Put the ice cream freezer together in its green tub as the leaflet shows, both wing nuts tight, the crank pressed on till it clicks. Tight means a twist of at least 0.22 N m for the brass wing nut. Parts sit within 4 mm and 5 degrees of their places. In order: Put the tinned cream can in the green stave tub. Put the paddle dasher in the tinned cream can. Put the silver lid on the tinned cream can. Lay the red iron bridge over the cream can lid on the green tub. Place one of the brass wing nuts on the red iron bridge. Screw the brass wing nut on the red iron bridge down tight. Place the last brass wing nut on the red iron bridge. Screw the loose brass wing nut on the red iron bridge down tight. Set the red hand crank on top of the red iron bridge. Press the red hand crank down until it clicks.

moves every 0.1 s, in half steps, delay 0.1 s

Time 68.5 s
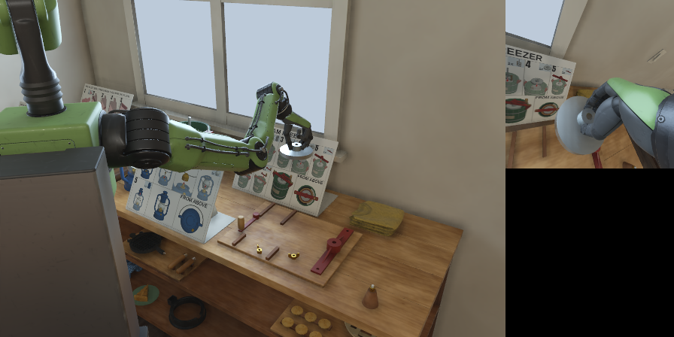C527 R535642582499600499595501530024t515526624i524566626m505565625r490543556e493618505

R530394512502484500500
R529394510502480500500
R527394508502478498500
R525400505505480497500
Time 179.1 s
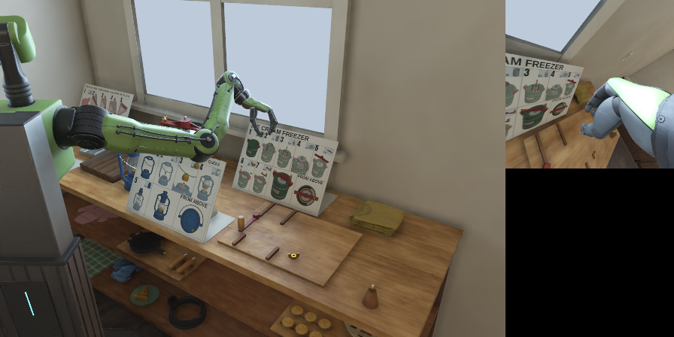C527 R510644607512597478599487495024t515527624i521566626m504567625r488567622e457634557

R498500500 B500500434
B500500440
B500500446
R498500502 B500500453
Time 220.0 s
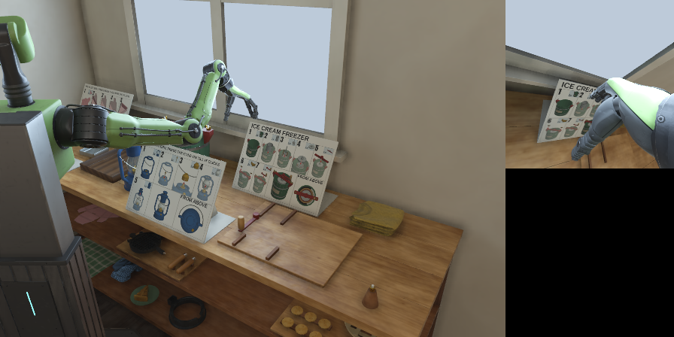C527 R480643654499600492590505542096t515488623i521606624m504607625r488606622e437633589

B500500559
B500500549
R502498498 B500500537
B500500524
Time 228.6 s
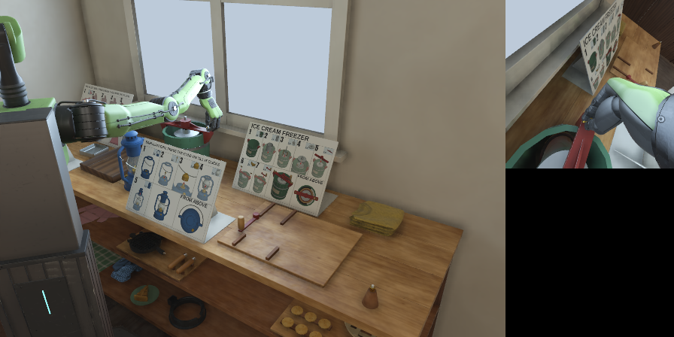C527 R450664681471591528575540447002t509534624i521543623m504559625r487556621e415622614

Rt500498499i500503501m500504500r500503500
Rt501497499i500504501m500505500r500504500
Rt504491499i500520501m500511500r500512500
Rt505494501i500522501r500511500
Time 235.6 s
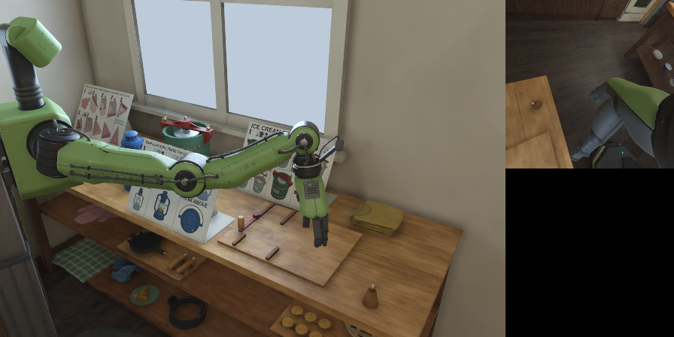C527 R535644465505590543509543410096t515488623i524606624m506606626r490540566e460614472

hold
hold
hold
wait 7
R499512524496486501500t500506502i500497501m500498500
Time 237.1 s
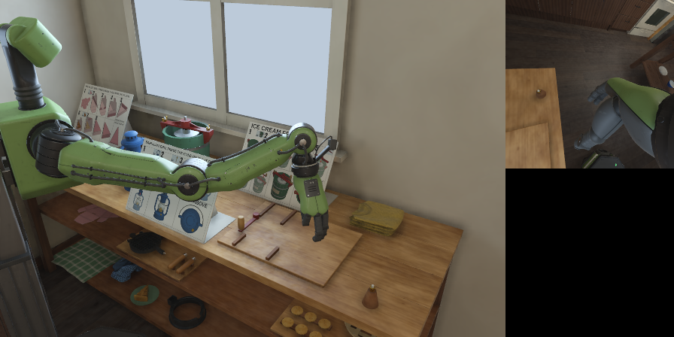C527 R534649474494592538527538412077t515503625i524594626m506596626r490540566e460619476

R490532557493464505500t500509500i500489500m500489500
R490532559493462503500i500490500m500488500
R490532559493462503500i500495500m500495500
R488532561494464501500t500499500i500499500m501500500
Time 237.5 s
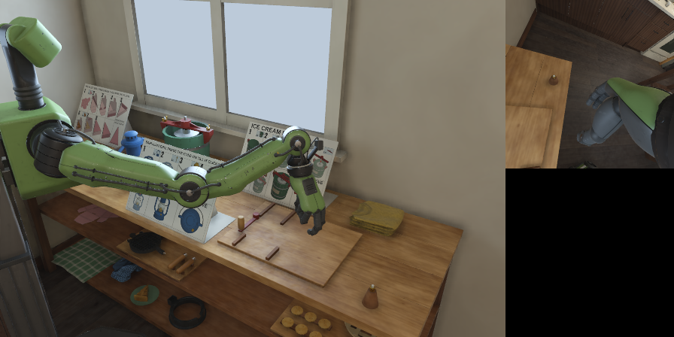C527 R531656486483594530549535420055t515512625i524582626m506583626r490540566e459628482

R488532561496464501500t500508499i500496500m500497499r500501499
R486532560496462501500t499500500i500499500m500498500r500501500
R485532562496462501500t500507499i500495499m500495499
R483532564496462499500t500497500i500501500m500500501r500500501
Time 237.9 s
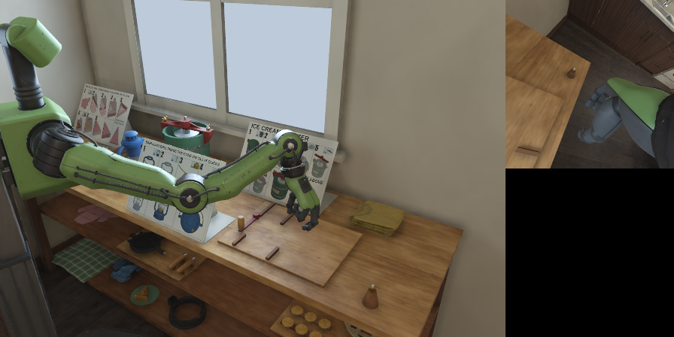C527 R528663498475595520569532435049t515516625i524579625m506580625r490541565e456636487

R481532563496462499500
R479532563496462497500m500501500
R477532563498464498500
R475532564498464498500
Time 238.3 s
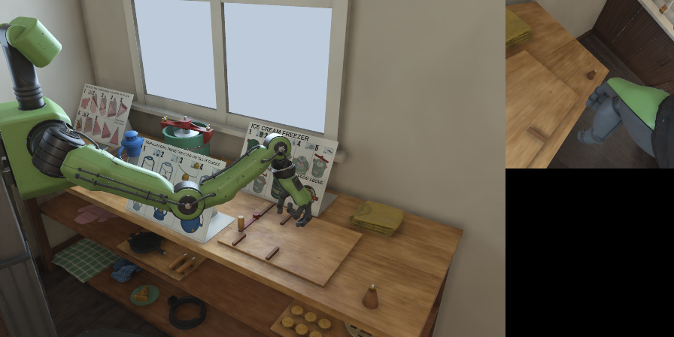C527 R523670511472596510585529456051t515514624i524580625m506580625r490541566e452644492

R475532564498462498500
R472532566499462496500
R470532565499464494500
R466532565501464494500
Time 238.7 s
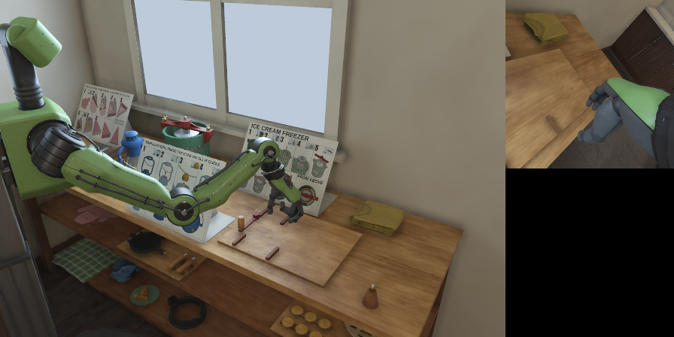C527 R517677523473596501594527480051t515514624i524580625m506580625r490540566e447652497

R464532566501464494500
R462532568501462494500
R460532567502462492500
R458532567504464491500
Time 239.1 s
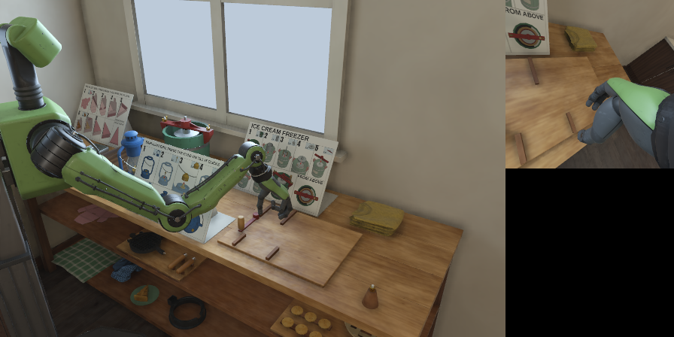C527 R509684537478597495597522507051t515514624i524580625m506580625r490540566e439660502

R456532567504464491500
R452530568506464491500
R447530569506464489500
R445530570508466489500
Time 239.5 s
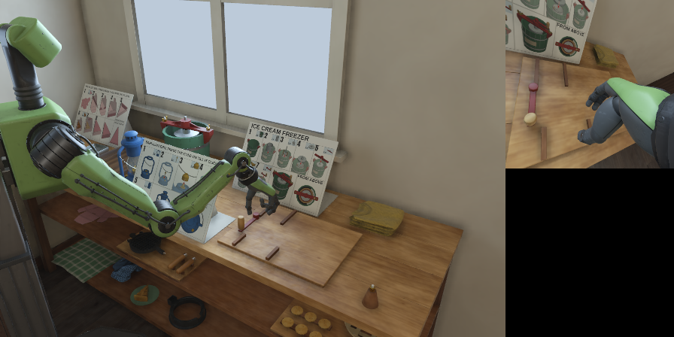C527 R500690550487599494593514533051t515514624i524580625m506580625r490540566e430668507

R441530570509466487500
R437528571509466487500
R438526565511468488500
R459516543508482491500
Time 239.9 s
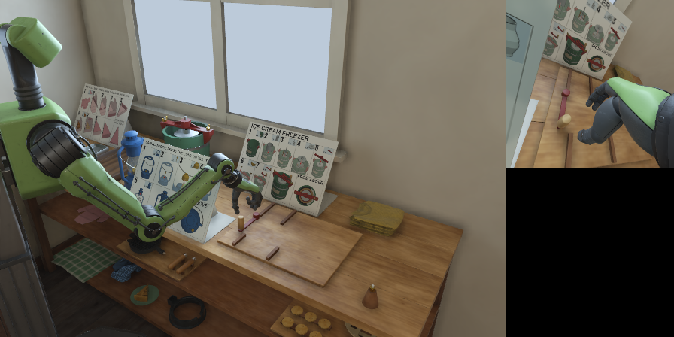C527 R488697564497600498583504556051t515514624i524580625m506580625r490540566e417676512

R482506517
hold
R500502500500500500500
hold
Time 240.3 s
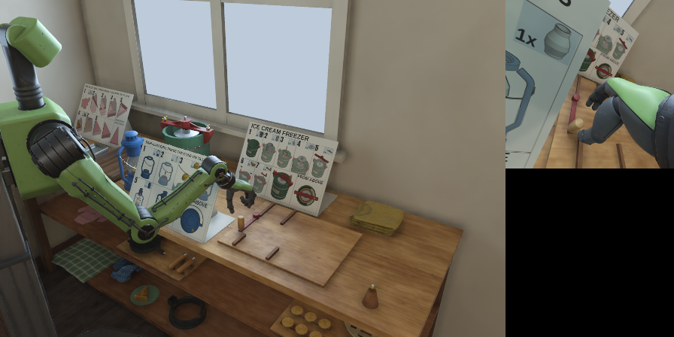C527 R484698568500600500580500560051t515514624i524580625m506580625r490540566e411678514

R500504502
R502526500
R502550500
R502558498
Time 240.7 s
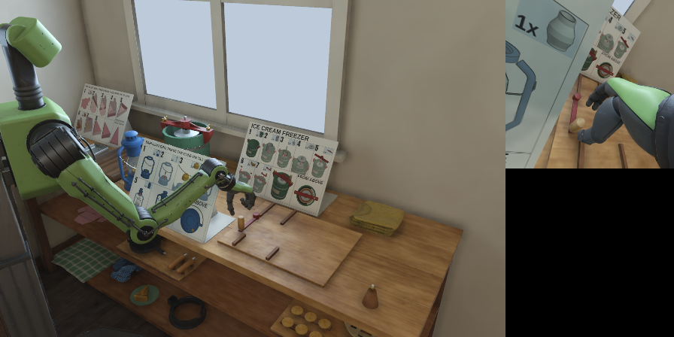C527 R484702568500600500580500560051t515514624i524580625m506580625r490540566e410678513

R502552500
R500542500
R498530500
R500514498500500500500
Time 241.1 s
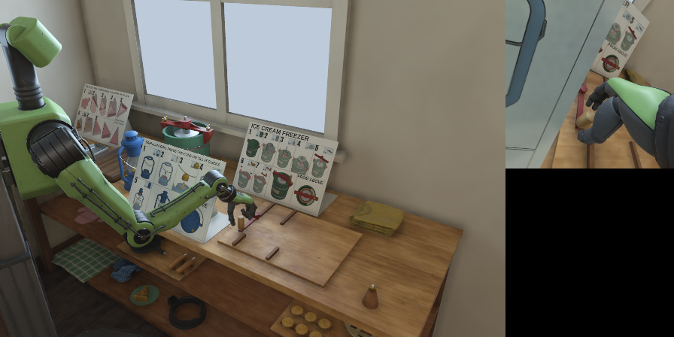C527 R485712568500600500580500560051t515514624i524580625m506580625r490540566e408680512

R500504500
R500500500
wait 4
R502498500
hold
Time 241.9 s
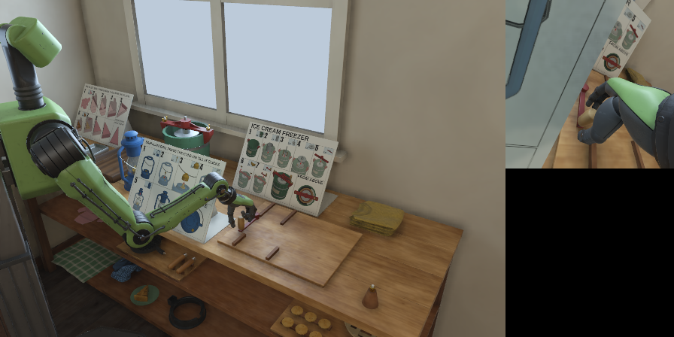C527 R485713568500600500580500560051t515514624i524580625m506580625r490540566e408680511

hold
hold
Rt500506500i500495500m500496500
hold
Ri500495500m500496500
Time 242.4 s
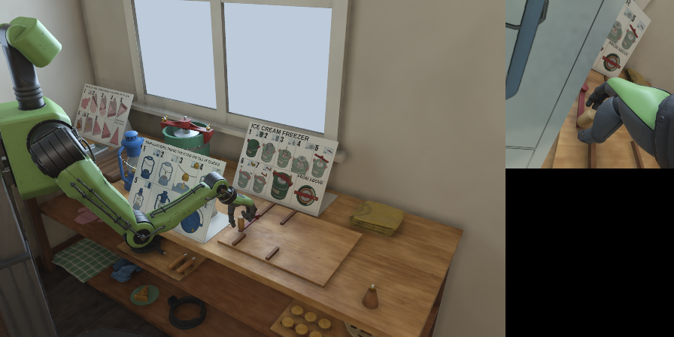C527 R485713568500600500580500560047t515516624i524578626m506578625r490540566e408680511

Rt500504500i500495500m500496501
Rt500504500i500495500m500496501
Ri500495500m500495500
Rt500504500i500494500m500494500
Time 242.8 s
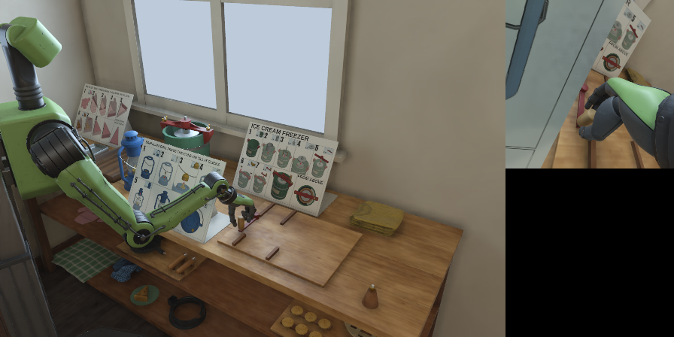C527 R485713568500600500580500560036t515521624i524571626m506573626r490540566e408680511

Rt500504500i500495500m500494500
Rt500504500i500494500m500495500
Rt499505500i500494500m500494500
Rt499505500i500494500m500494500
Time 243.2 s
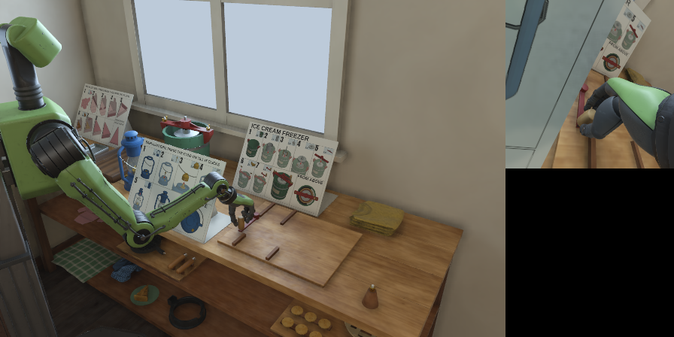C527 R485713568500600500580500560025t516526625i524565626m506567626r490540566e408680511

Rt500505500i500496500m500495500
Rt500500499i500500499m500494500
Rt500505499i499496499m500498499
Rt501512497i499493498m500495498r500500498
Rt501518495i499491497m500494496r500500497
Rt501514496i499493498m500495497
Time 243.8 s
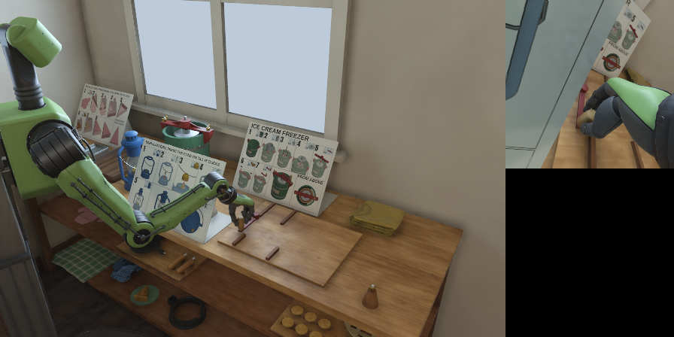C527 R485713568500600500580500560019t515527625i524562626m506562626r490541566e408680511

Rt501514496i499492498m499494497r500500497
R500500500i498492498r500500497
hold
Rt502515496m500494498r500500497
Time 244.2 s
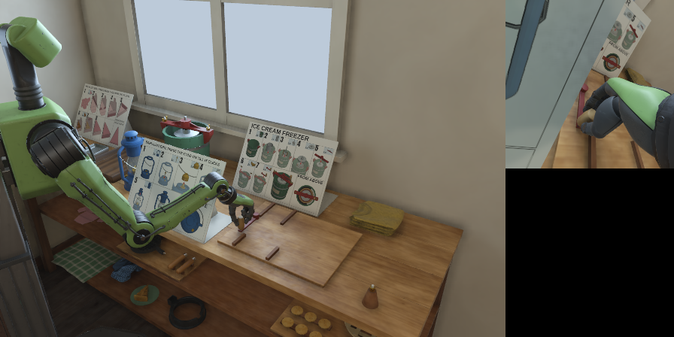C527 R485713568500600500580500560018t515529624i524562626m506561625r490541561e408680511

R500474498
R500430498r500501497
R508394502t502516495i499490497m500493497r500501497
R516384503500502500500t502517495m500492497
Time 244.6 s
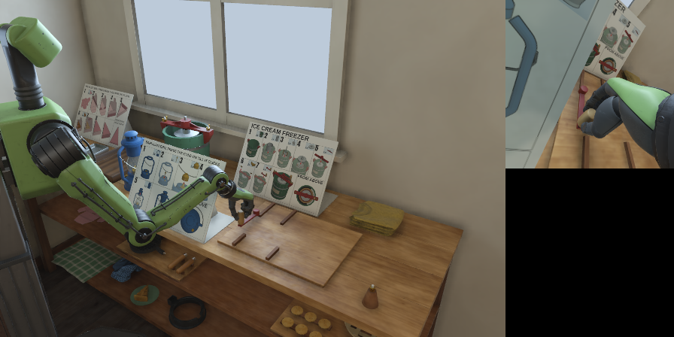C527 R485704568500600500580500560018t515529624i524562626m506562625r490541558e409680512

R524384503t502518495i498489497r500501498
R530386502500504500500
R531386500500506500500i497489496r500502499
R527386497500506500500m499491496
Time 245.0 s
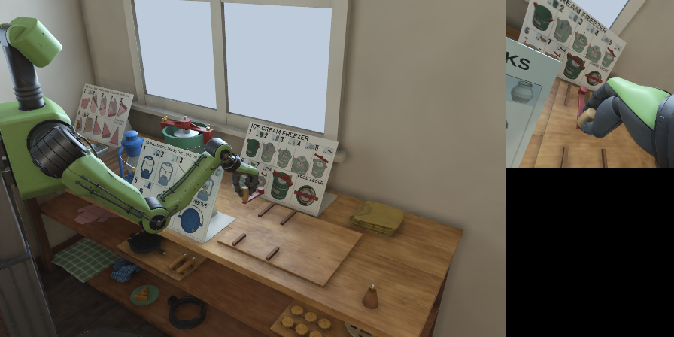C527 R490680568500600500581500558017t515529624i524562626m507562626r490542556e419672517

R524386495500506500500
R522386494500506500500
R520386492498506500500
R517386489
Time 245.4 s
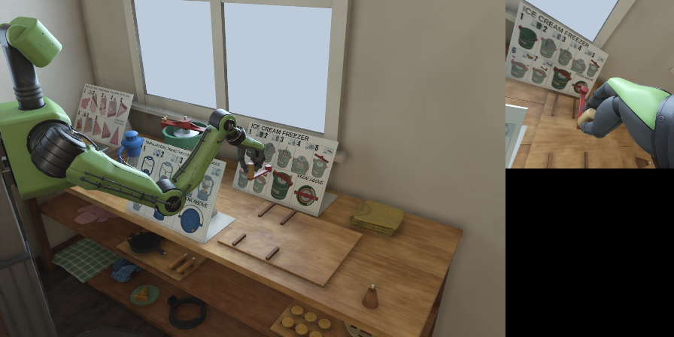C527 R495656567500600500584500554017t515529624i524562626m506561625r490544555e431660522

R512410490
R505454495
hold
hold
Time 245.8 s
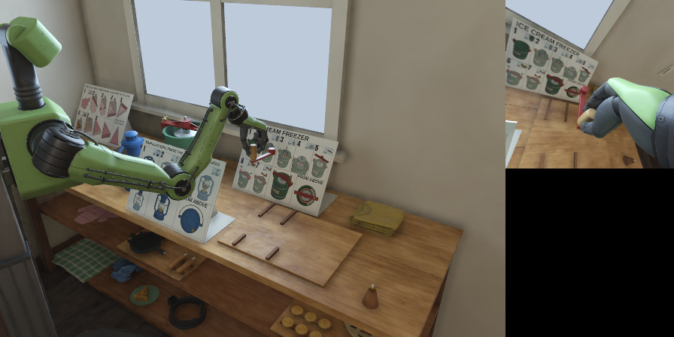C527 R497641566501600498585500553017t515529624i524562626m506561625r490544555e439648525

R500500500500500498500
hold
B500500502
B500500509
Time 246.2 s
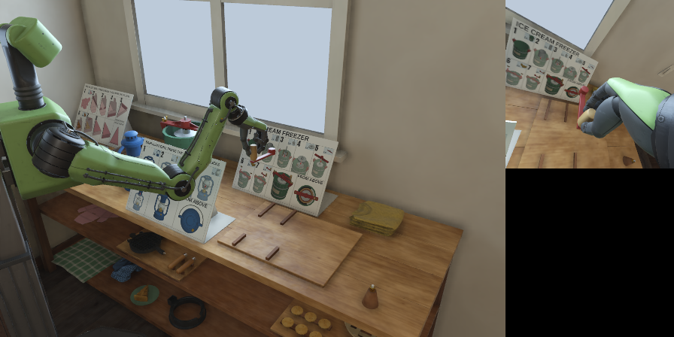C527 R497641566501600499585500553017t515529624i524562626m506561625r490544555e439648525

B500500520
B500500532
B500500543
R497500504 B500500552
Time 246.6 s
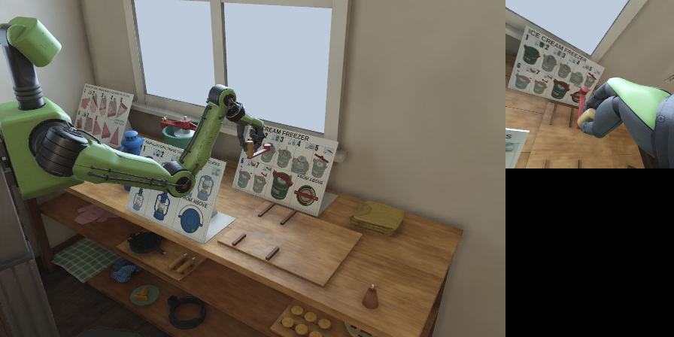C527 R494641576501600499581500559017t515529624i524562626m506561625r490544555e438648530

B500500560
R500498502500500500500 B500500567
R500498502 B500500573
B500500577
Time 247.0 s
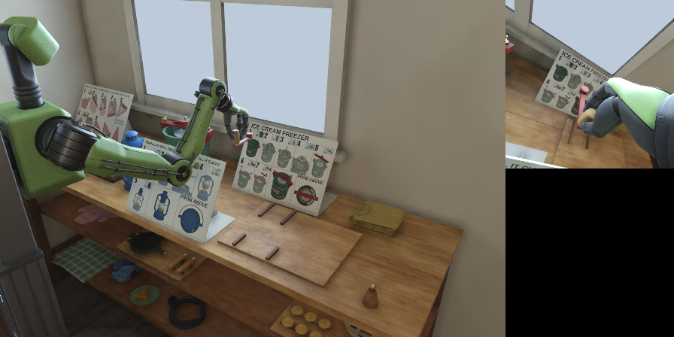C527 R479641603501600499569500573017t515529624i524562626m506561625r490544555e434648547

B500500580
R498498500 B500500582
B500500583
B500500581
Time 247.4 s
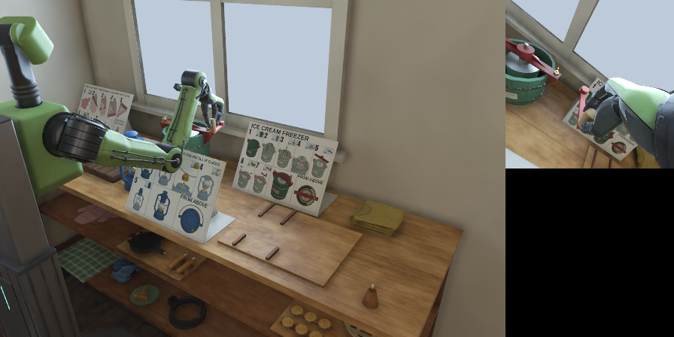C527 R454641634501600499550500587017t515529624i524562626m506561625r490544555e424648568

B500500578
B500500573
B500500567
Rt501518495m500493497 B500500559
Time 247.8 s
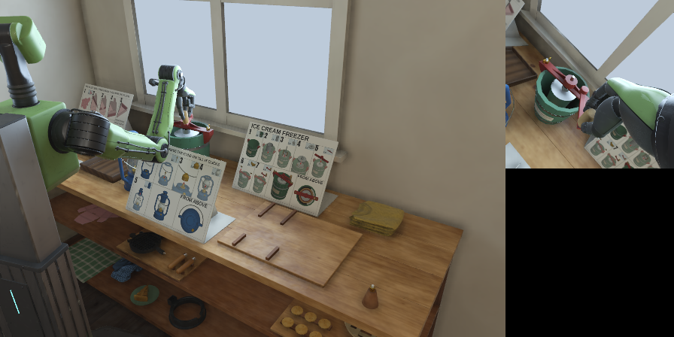C527 R424641657502600500529500596017t515529624i524562626m506561625r490544555e409648586

B500500551
R500498498 B500500542
B500500531
B500500520
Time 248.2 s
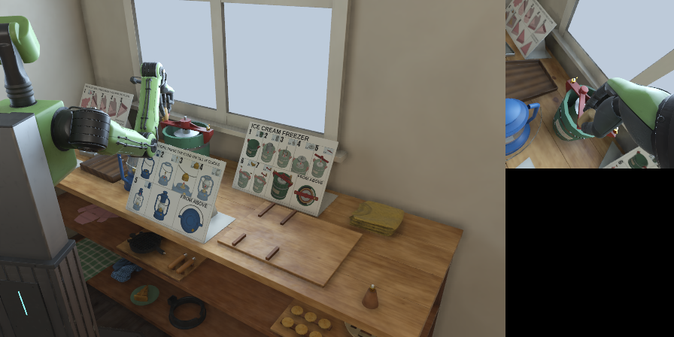C527 R403641667502600500515500599017t514529624i524562626m506561625r490544555e397648596

B500500510
R502500498
hold
hold
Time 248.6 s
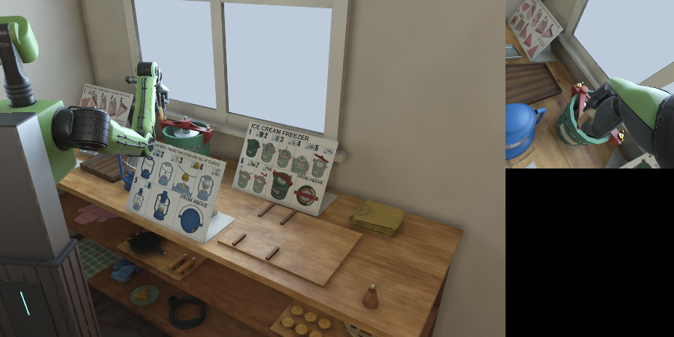C527 R399641669502600500513500599017t514529624i524562626m506561625r490544555e393648598

hold
R504492503505510505500
R511486506508520512500
R527478506510526512500
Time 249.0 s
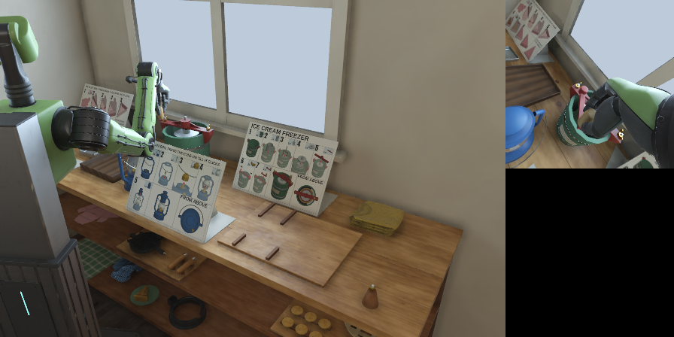C527 R400641669499600502518498598017t514529624i524562626m506561625r490544555e394648598

R544476503508528510500
R563484503505526505500
R571498500502524500500
R562512498500518500500
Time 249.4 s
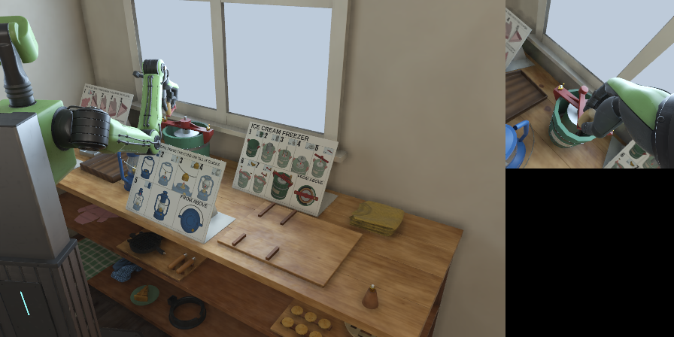C527 R410637670495600507536495593017t514529624i524562626m506561625r490544555e400646598

R543520499500514500500
R521514498
hold
hold
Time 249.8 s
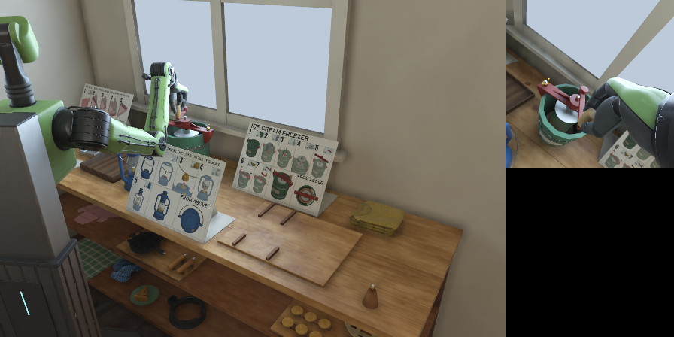C527 R418640670495600507544496590017t514529624i524562626m506561625r490544555e405647596

hold
R500510500
R500520498
R500524498498498500500
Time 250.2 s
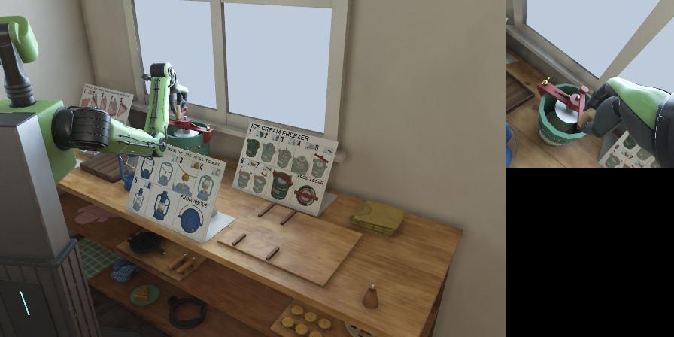C527 R418642670495600507544495590017t514529624i524562626m506561625r490544555e405648596

R500518498
R500514500500500500500
R500510500
R500508498
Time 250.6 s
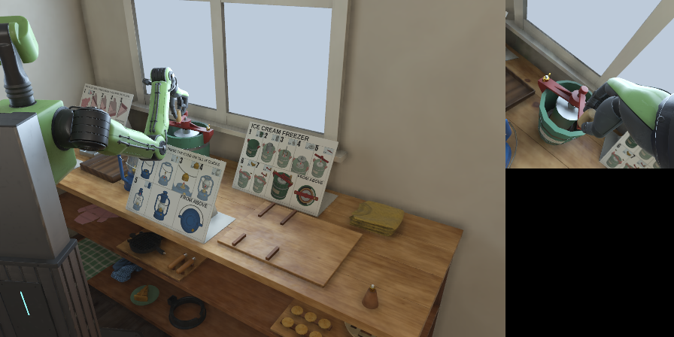C527 R418646670496600506544496590017t514529624i524562626m506561625r490544555e405650594

R500504498
R502502500
R499502504
R498502502
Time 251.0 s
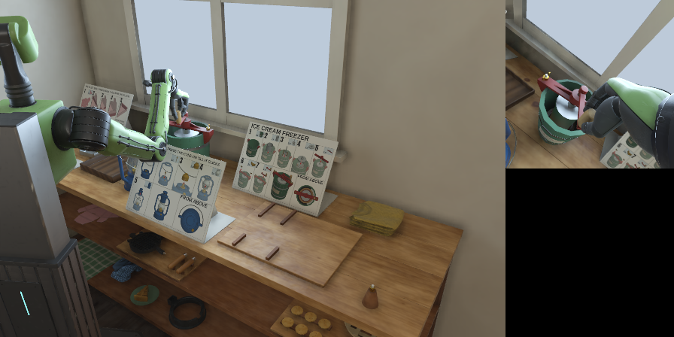C527 R418647670496600507544496590017t514529624i524562626m506561625r490544555e405651593

R496502499
R497502495
hold
R500504498
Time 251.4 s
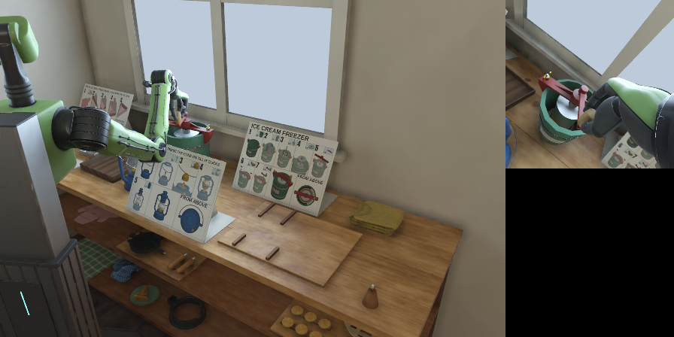C527 R418648670496600507544496590017t514529624i524562626m506561625r490544555e405652593

R502506500
R502508500
R500508500
hold
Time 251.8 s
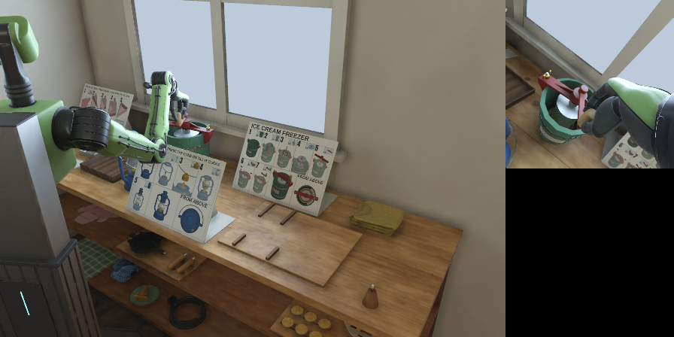C527 R418649670496600506544496590017t514529624i524562626m506561625r490544555e405653593

hold
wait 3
R498498500
hold
hold
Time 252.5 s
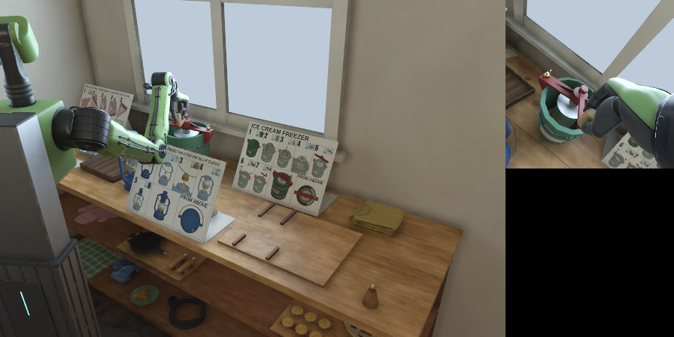C527 R418650670496600507544496590017t514529624i524562626m506561625r490544555e405653592

hold
R519500498500506500500t502515496i499490497m500494498
R537500497500512500500t502513496i499491497m500495498
R547500501500514500500t503512497i499492497
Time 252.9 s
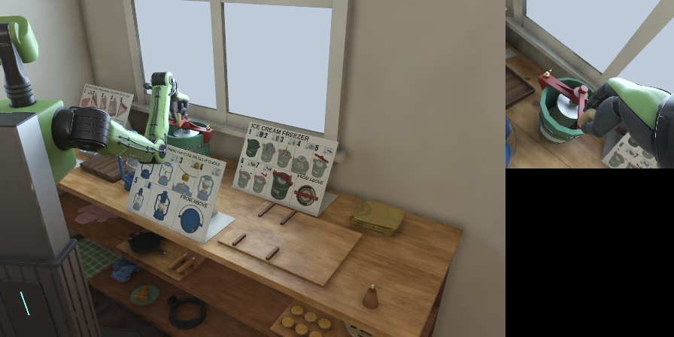C527 R419650670496600507545496589017t514529624i524562626m506562625r490544555e406653592

R546500503500512500500t505510498i498493498m500495498
R545500507500512500500t507510498i498494498
R547500512502512500500t509509498i498495499
R545500517502510500500m500496498
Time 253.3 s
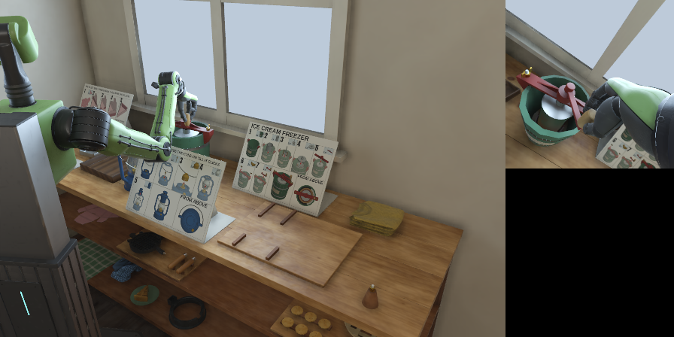C527 R428650671496600507553496585017t510529624i524561625m506562626r490544555e410651592

R542500523500508498500m500499499r500499501
R537500528t508509498m500499500
R532500533
R527500536
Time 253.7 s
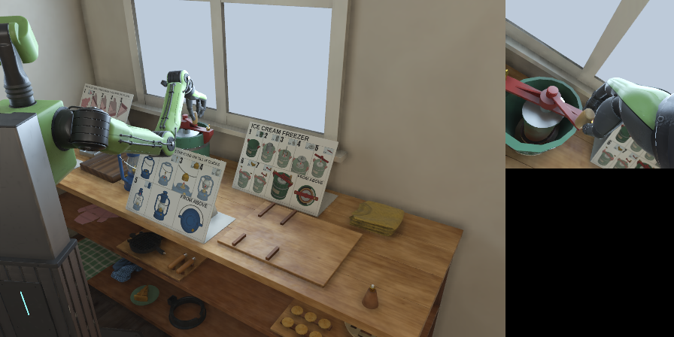C527 R437650675497600507557496582016t511528624i524561626m506558624r490543556e414646594

R523502537
R511502527
R499502514r500500501
hold
